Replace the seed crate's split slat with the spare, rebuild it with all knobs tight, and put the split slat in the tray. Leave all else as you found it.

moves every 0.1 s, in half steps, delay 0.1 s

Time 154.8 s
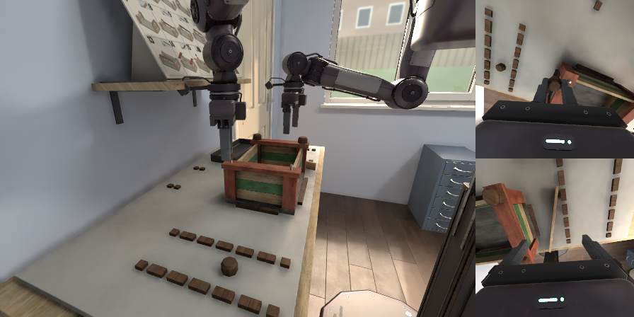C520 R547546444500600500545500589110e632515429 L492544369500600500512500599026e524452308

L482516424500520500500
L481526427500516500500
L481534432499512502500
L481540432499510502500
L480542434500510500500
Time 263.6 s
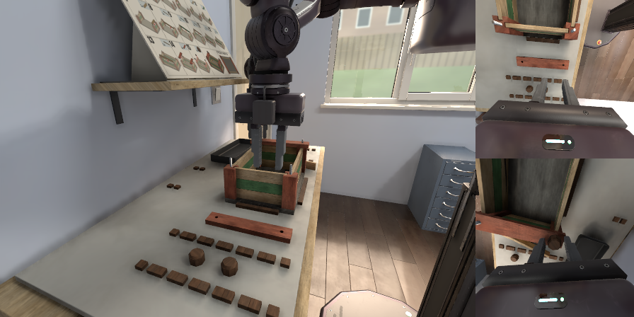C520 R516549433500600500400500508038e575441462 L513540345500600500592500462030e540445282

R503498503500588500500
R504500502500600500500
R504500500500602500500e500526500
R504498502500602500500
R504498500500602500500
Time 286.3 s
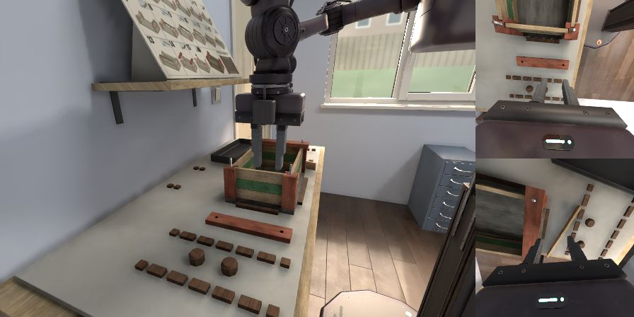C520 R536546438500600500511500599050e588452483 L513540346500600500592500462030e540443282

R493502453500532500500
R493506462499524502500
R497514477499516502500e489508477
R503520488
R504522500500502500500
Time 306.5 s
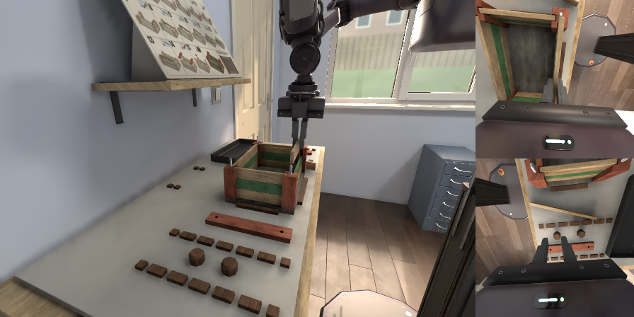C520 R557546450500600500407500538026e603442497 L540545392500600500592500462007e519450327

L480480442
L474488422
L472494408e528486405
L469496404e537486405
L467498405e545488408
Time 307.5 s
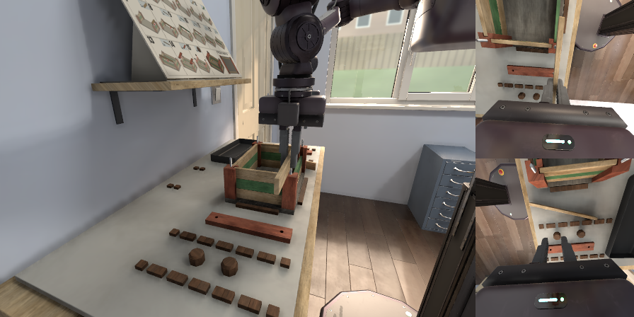C520 R557545450500600500407500538026e603442497 L523542347500600501592500462007e539444283

L471510414
L472522421
L474534427
L475542431
L476544432
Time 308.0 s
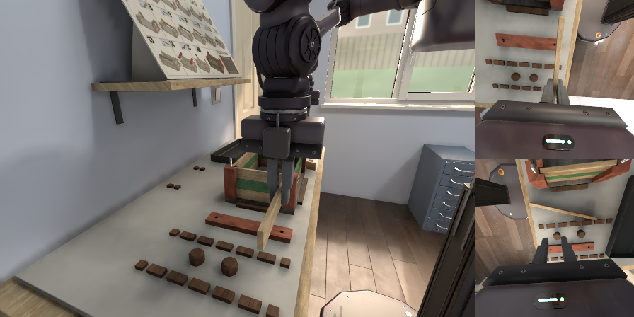C520 R557545450500600500407500538026e603442497 L515548325501600500592500462007e553445272

L481544436499500502500
L483542446
L489544462
L497550479
L499550493
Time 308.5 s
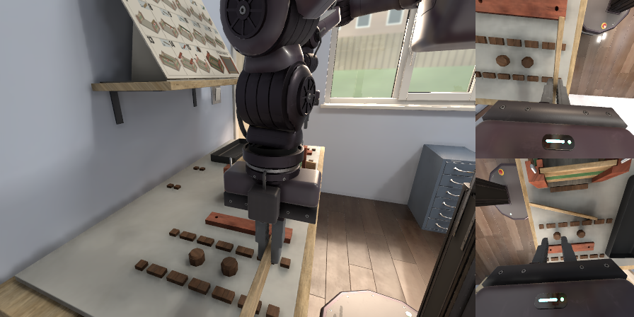C520 R557545450500600500407500538026e603442497 L509561310500600500592500462007e554446271

L500546500
L502534501
L502520501
L504508500
hold
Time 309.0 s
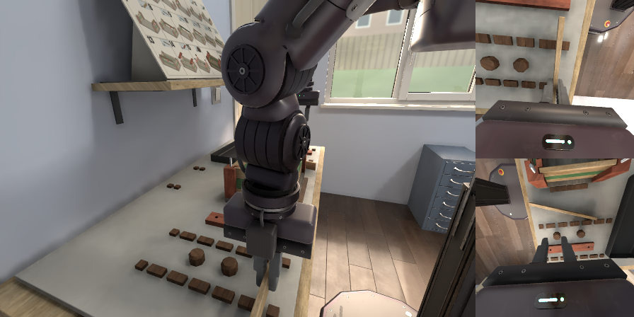C520 R557546450500600500407500538026e603442497 L509572310500600500592500462007e549448275

hold
hold
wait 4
L504496502
hold
hold
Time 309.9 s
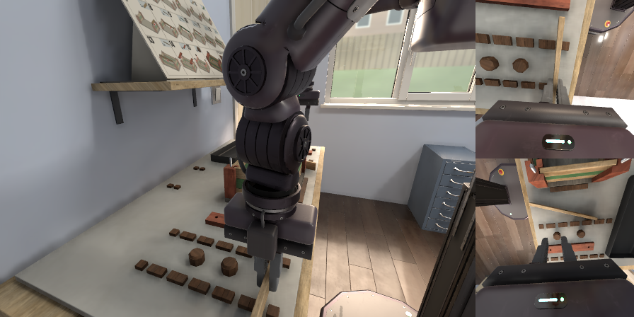C520 R557545450500600500407500538026e603442497 L509572310500600500592500462007e548448275

L502498501
hold
L504502502
L504504500
L504504500
L504504500
L504506502
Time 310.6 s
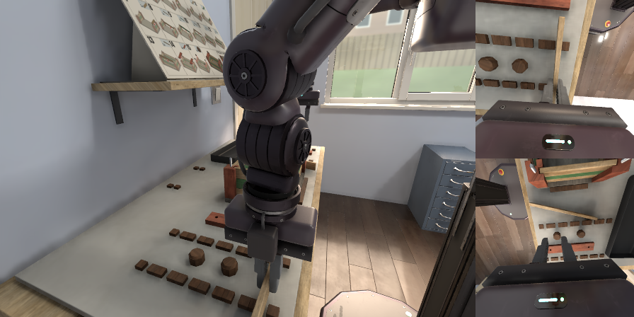C520 R557545450500600500407500538026e603442497 L509572310500600500592500462007e548449275

L504506502
L502504501
L502504501
L502504501
L502502501
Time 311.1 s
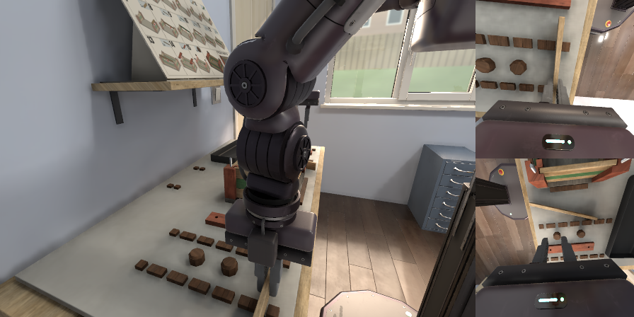C520 R557545450500600500407500538026e603442497 L509574310500600500592500462007e547449276

L504500502
L504502502
L502502501
L502502501
L504502502
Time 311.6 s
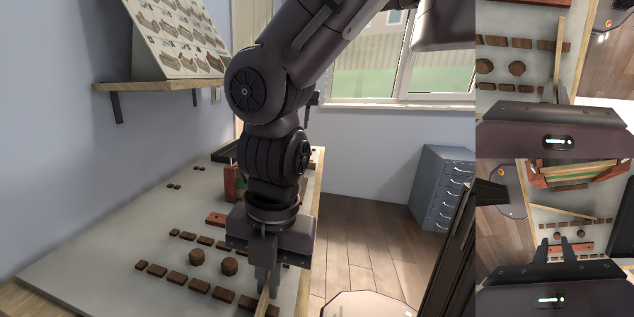C520 R557545450500600500407500538026e603442497 L509576310500600500592500462007e546450276

L504504502
hold
L502498501
hold
hold
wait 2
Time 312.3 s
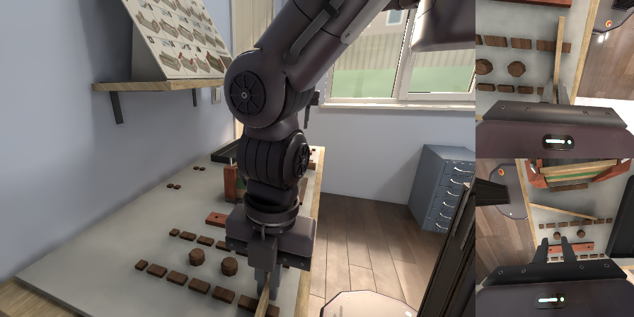C520 R557545450500600500407500538026e603442497 L509576310500600500592500462007e546450277

hold
L502498501500500500519
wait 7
L504498500
hold
L504498500
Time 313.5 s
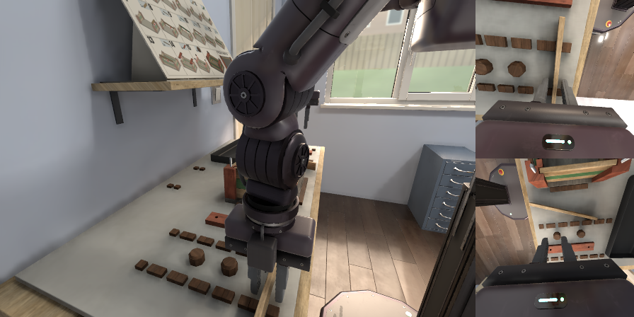C520 R557545450500600500407500538026e603442497 L509576310500600500592500462026e546450277

L504498500
L504498500
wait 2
L502488501
L502478501
L504464502
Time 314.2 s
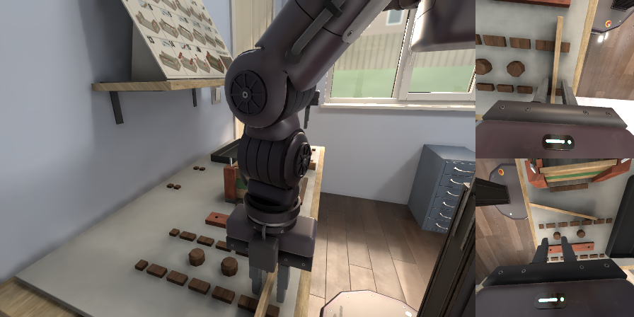C520 R557545450500600500407500538026e603442497 L509576310500600500592500462026e547450276

L506450505
L511440523
L517438543
L523440566
L529442580
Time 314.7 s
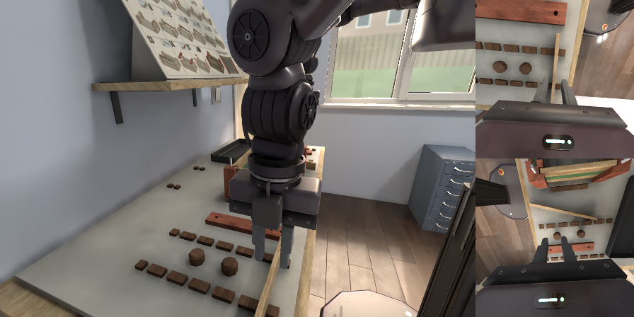C520 R557545450500600500407500538026e603442497 L511562315500600500592500462026e552446272

L532446583
L532448583
L532452583
L534458584
L537470587e444500549
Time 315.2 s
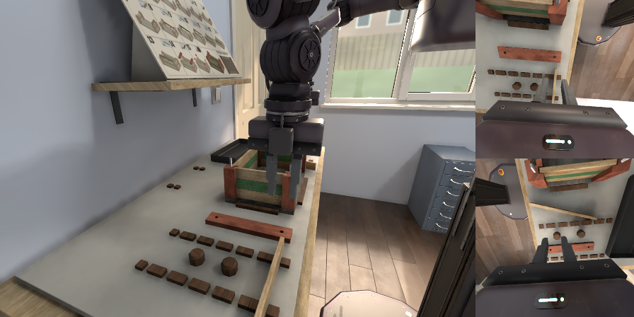C520 R557546450500600500407500538026e603442497 L519548337500600500592500462026e547446276

L540484591e436500563
L536494594
L535498596
L537500596
L538500595
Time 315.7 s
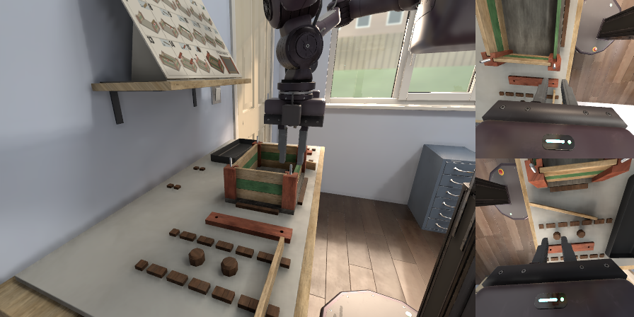C520 R557545450500600500407500538026e603443497 L528544362500600500592500462026e531448293

L539508588
L536516580
L532528570
L526538558
L519542544
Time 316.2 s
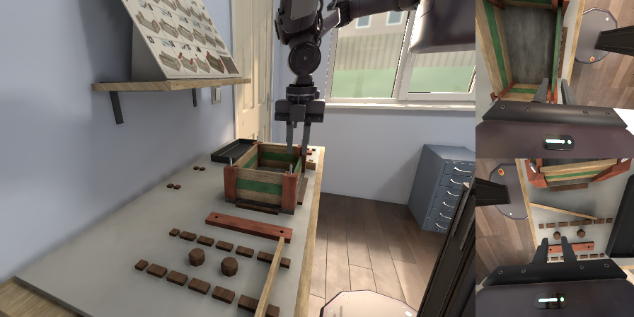C520 R557545450500600500407500538026e603443497 L538548385500600500592500462026e521453318

L514542531e500520544
L510542518
L505540504
L503538499
L503534499
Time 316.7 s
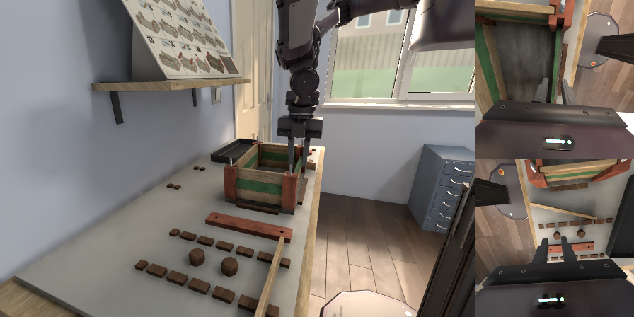C520 R557546450500600500407500538026e603442497 L541560393500600500593500462026e521460329

L501526498
L501514498
hold
L503500499
hold
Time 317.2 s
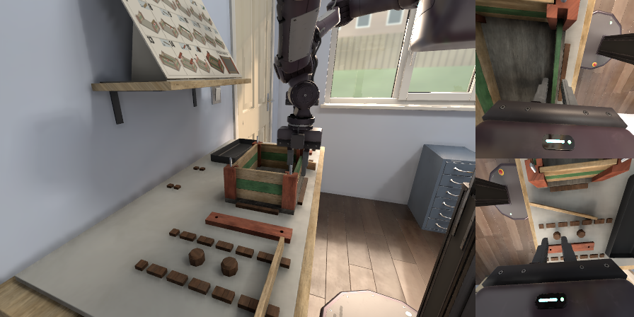C520 R557545450500600500407500538026e603442497 L541566393500600500592500462026e521463329

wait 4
L501500498
L499500497
hold
hold
hold
L503498499500500500474
hold
hold
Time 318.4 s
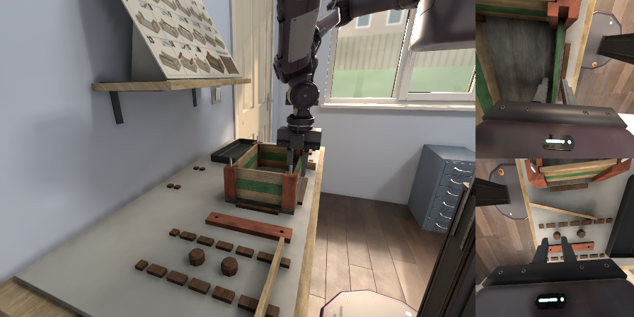C520 R557546450500600500407500538026e603442497 L540566393500600500592500462026e521463329

hold
hold
hold
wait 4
L503496499
L503492499
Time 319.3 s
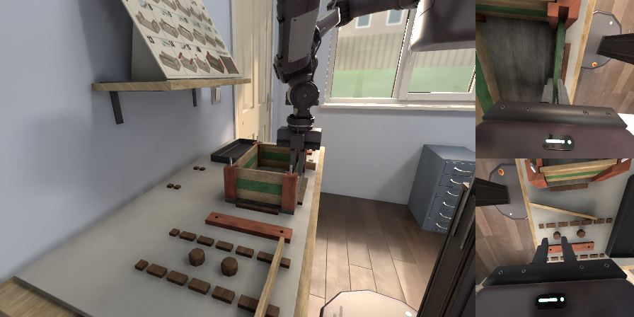C520 R557546450500600500407500538026e603442497 L540566393500600500592500462007e521463329

L503488499
L501488498
L501488498
L501486498
L503486499
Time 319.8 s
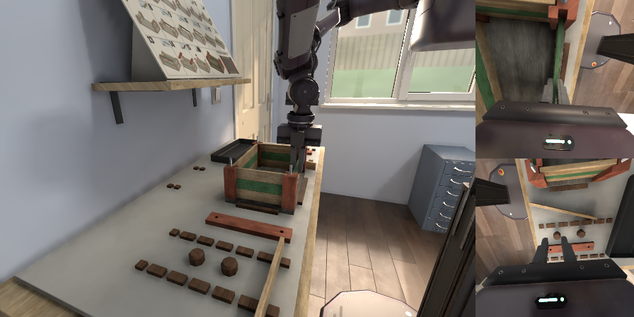C520 R557546450500600500407500538026e603442497 L540564393500600500593500462007e521462328

L502488501
L503488499
L503488499
L501488498
L503488499
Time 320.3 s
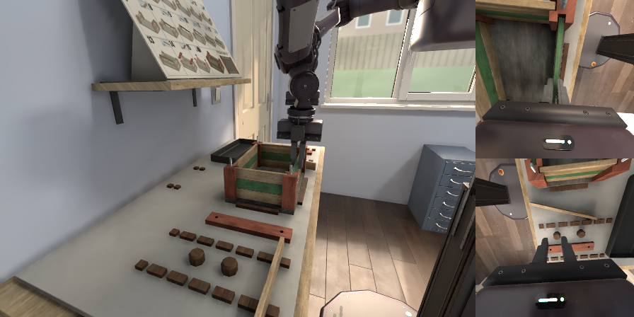C520 R557546450500600500407500538026e603442497 L540560393500600500592500462007e521461328

L503488499
L503488499
L503488499
L501488498
L501486498
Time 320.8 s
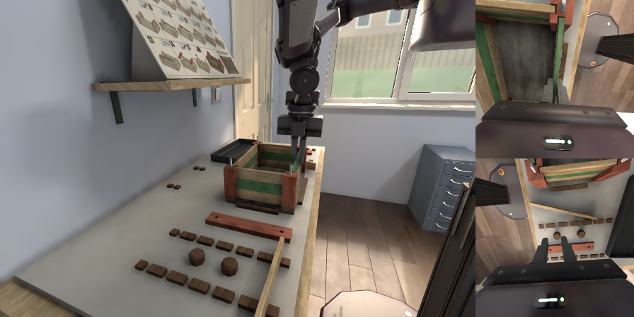C520 R557546450500600500407500538026e603442497 L540557393500600500593500462007e521459327

L503486499
L503488499
L503486499
L503486499
L502488501
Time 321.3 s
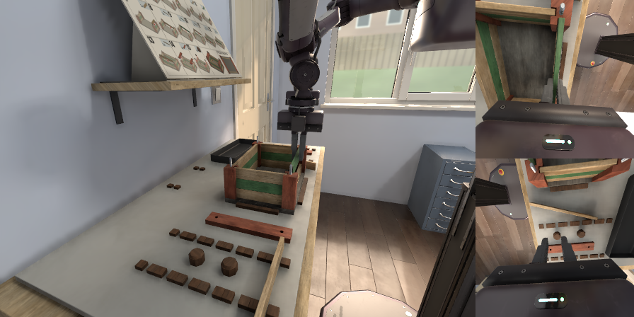C520 R557546450500600500407500538026e603442497 L540554393500600500593500462007e520458327

L502488501e496488505
L503488499
L503488499
L501488498
L501490498
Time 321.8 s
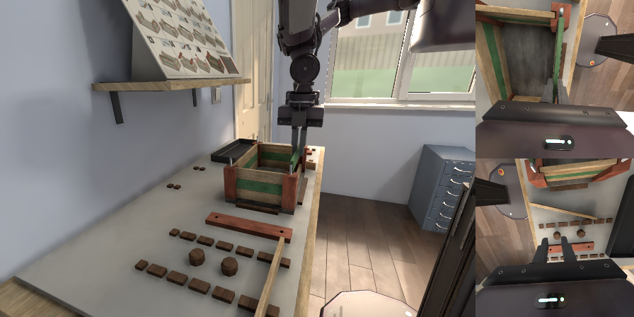C520 R557545450500600500407500538026e603442497 L540551393500600500592500462007e520456327

hold
hold
hold
L503494499
L503486499e497482505
L501474498e495466506
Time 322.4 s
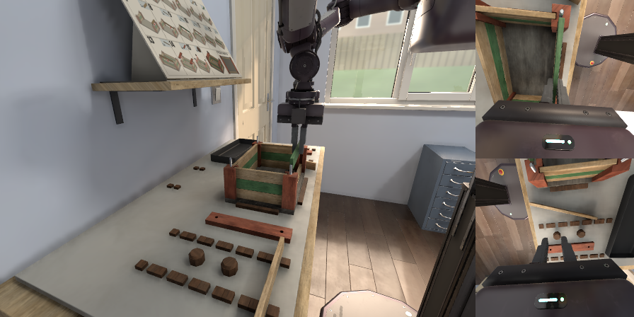C520 R557546450500600500407500538026e603442497 L540549393500600500592500462007e520455327

L500468496e496466500
L498468486e499468488
L494472471e501464474
L482484448e507472451
L474494428e515484425
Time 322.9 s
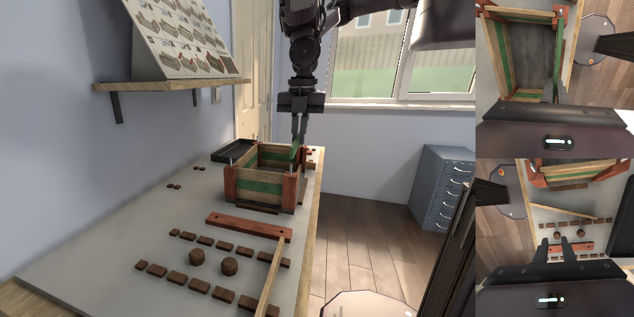C520 R557545451500600500407500538026e603442497 L539542390500600500592500462007e519445324

L469496420
L469498415
L469498415
L471498416
L469498420499500502500
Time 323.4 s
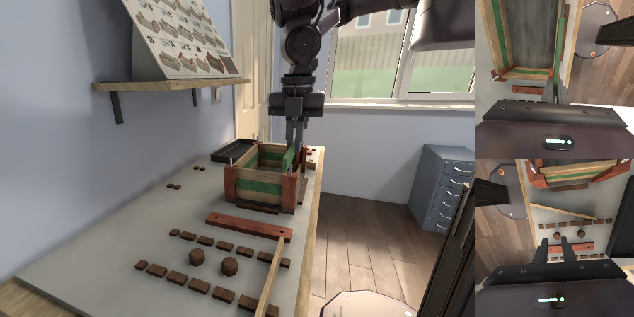C520 R557545450500600500407500538026e603442497 L530541368501600500592500462007e527443300

L468500421
L468502421
L467502419
L469500420
L472498428
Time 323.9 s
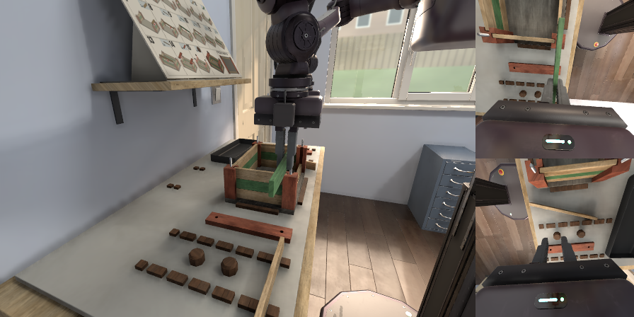C520 R557545450500600500407500538026e603442497 L521542346500600500592500462007e541443281

L480496447
L488496468
L495496487
L501498498
hold
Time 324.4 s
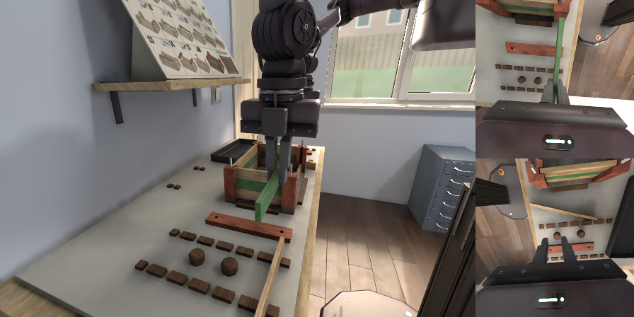C520 R557545450500600500407500538026e603442497 L515541333500600500592500462007e549443274

hold
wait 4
L504498502
hold
hold
R499498488
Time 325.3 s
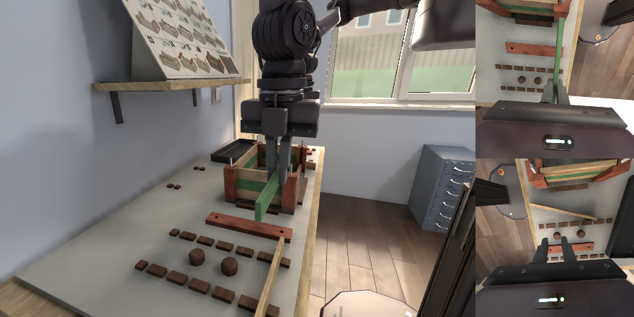C520 R557545450500600500407500538026e603442497 L515541333500600500592500462007e549443274

R494496471
R489496448
R484498429
R479500416
R479500411
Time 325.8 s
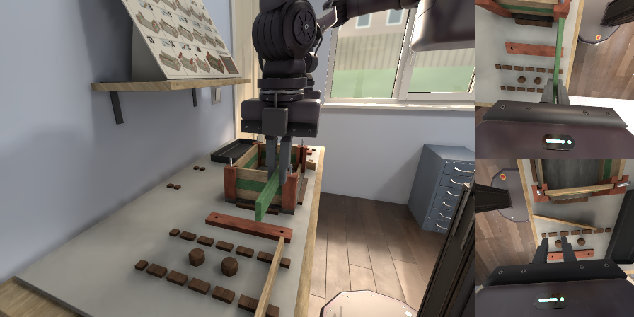C520 R554545440500600500407500538026e595444491 L515541333500600500592500462007e549443274

R479498411e442510434
R480498414e448508432
R482498415e453510430
R482500415
R481508423
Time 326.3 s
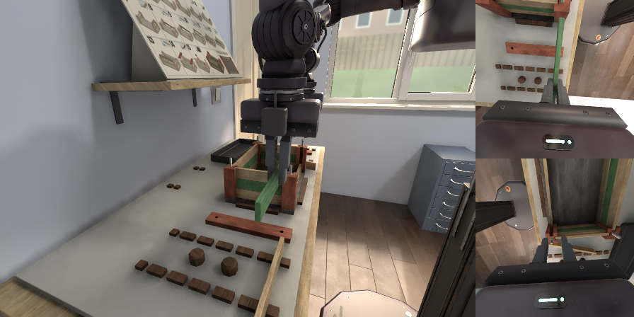C520 R547545415500600500407500538026e581447474 L515541333500600500592500462007e550444274

R478516433
R481530441
R485540447
R488542459
R492540474
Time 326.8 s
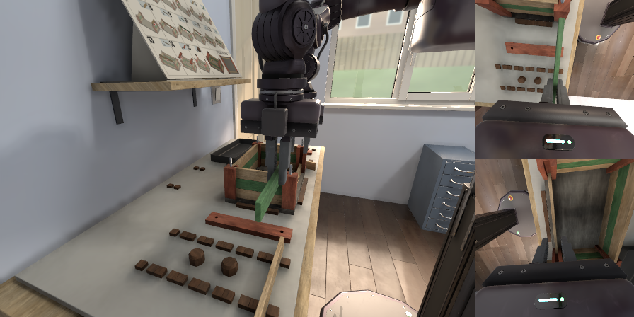C520 R541552396500600500407500538026e573453456 L515541333500600500592500462007e550444274

R496540489
R501542498
R504540502e501518483
R504540502
R502538501
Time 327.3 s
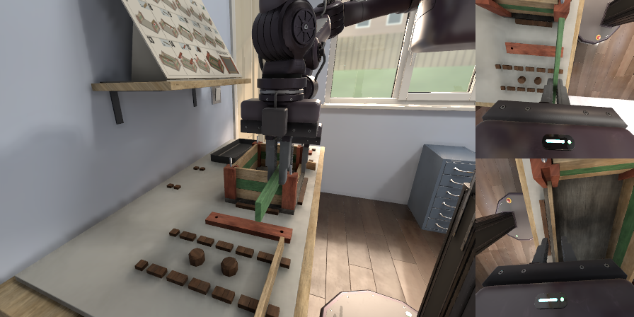C520 R540564392500600500407500538026e573460449 L515541333500600500592500462007e549444274

R504536500
R504526500e508530493
R504516500e508528497
hold
R504500502
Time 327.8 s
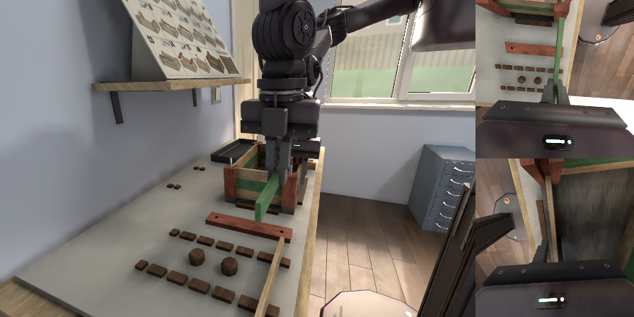C520 R540572392500600500407500538026e575467447 L515542333500600500592500462007e549444274

hold
hold
hold
R504498502500500500474
hold
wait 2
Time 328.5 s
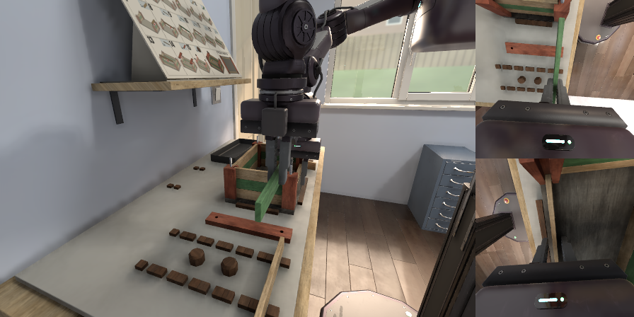C520 R540573392500600500407500538026e575467447 L515541333500600500592500462007e549444274

hold
hold
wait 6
R502496501
R502490501
R502486501
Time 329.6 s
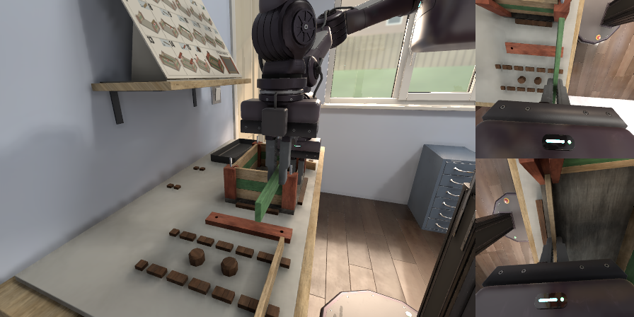C520 R540572392500600500407500538007e575467447 L515541333500600500592500462007e549444274

R504486502
R504488500
R503488499
R502486501
R504486502
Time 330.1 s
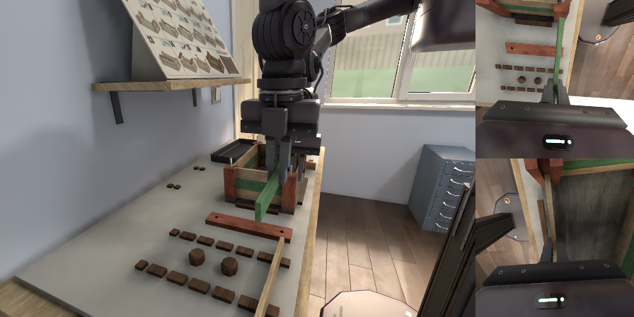C520 R540569392500600500407500538007e574465448 L515541333500600500592500462007e549444274

R504488502
R504488502
R504488502
R504486502
R504486502
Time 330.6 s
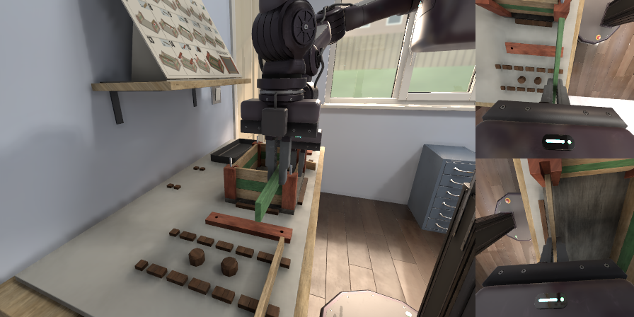C520 R540566392500600500407500538007e574464449 L515541333500600500592500462007e549444274

R504486502
R502486501
R502488501
R504488502
R504488502
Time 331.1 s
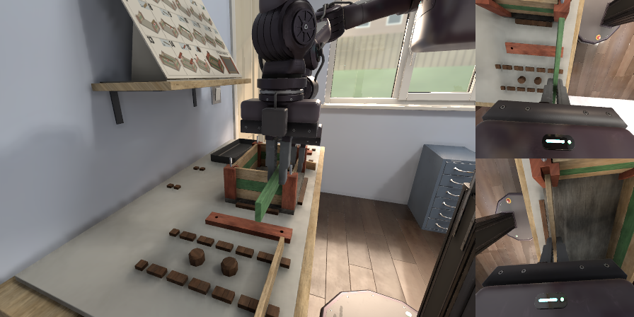C520 R540563392500600500407500538007e574462450 L515541333500600500592500462007e549444274

R504488502
R502486501
R502486501
R504488502
R504488500
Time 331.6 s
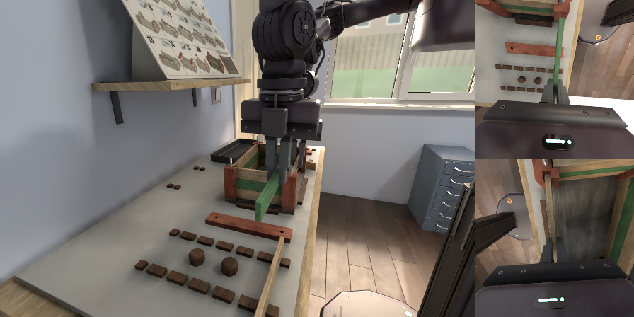C520 R540560392500600500407500538007e574460451 L515541333500600500592500462007e549444274

R504488500
R502488501
R502488501
R502486501
R504486502
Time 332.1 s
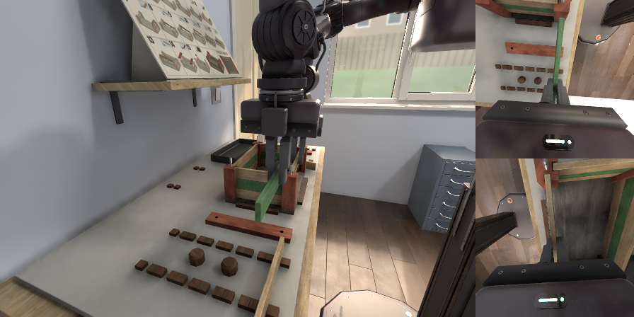C520 R540557392500600500407500538007e573459451 L515541333500600500592500462007e549444274

R505488503
R504488502
R502488501
R502488501
R504486502
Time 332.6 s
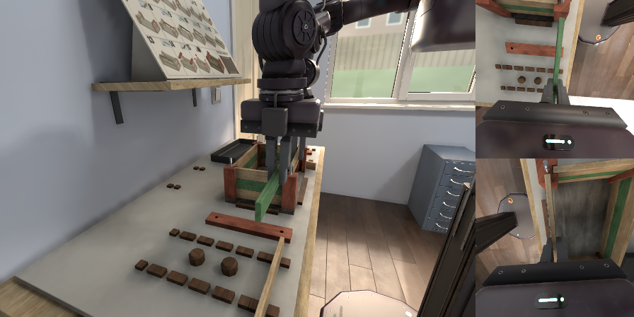C520 R540554392500600500407500538007e573458452 L515541333500600500592500462007e549444274

R504486500
R503488499
R503488499
R504488502
R504488502
